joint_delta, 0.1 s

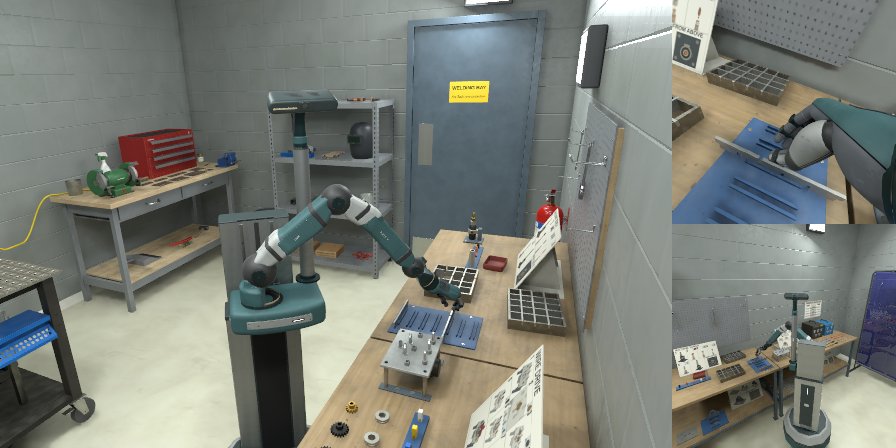R joints -84 43 98 -6 40, 93 665 94, -36 27 -89, 60 80 0, 13, tips 16 32 125, 21 61 126, 4 60 125. Torso joints 639. Base. Camera 1415 -30 900, -93 20 -32, 22 98 -3

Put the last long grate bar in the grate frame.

R499520496484501499t500500500i500500500m500499500 B500500500
